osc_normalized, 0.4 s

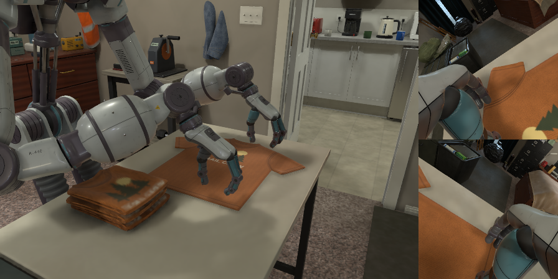R 592 -110 49, 0 0 -100, 99 -17 0, 58, tips 21 19 153, 30 97 155, 6 97 154. L 653 240 48, 0 0 -100, -99 16 0, 58, tips 21 -19 153, 30 -97 154, 6 -98 154. Base. Camera 829 -878 515, -30 87 -39, 94 33 1

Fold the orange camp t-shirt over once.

[0.005, 0.002, -0.112, 0.000, 0.000, 0.000, 0.04, 0.000, 0.000, 0.000, 0.000, 0.000, 0.000, 0.000, 0.000, 0.000, 0.000, 0.000, -0.112, 0.000, 0.000, 0.000, 0.03, 0.000, 0.000, 0.000, 0.000, 0.000, 0.000, 0.000, 0.000, 0.000, 0.000, 0.000, 0.000]
